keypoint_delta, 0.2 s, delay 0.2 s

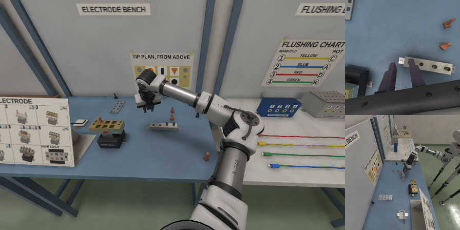R -126 408 553, -14 91 40, 94 -1 33, 26. Base. Camera 545, 0 63 78, 100 0 0

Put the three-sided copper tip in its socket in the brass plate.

R590530532496500499494500503
